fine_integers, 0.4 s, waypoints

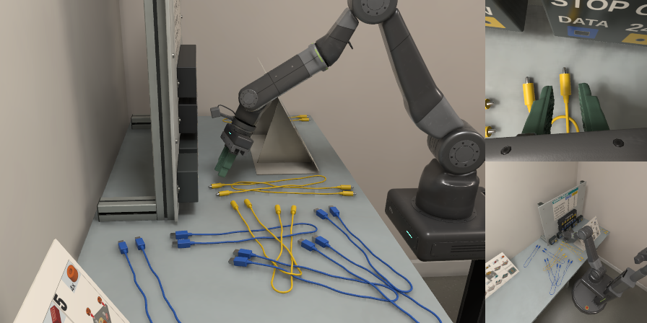R 656 -122 54, 43 9 -90, 21 -98 0, 26. Base. Camera 713 1087 613, -9 -91 -40, -100 9 2
65561,-12239,5435,-30009,-3179,-6878,2621,0,0,0

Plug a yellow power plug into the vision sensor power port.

66800,-11944,1614,-30057,-2970,-6807,2621,-1,6,0
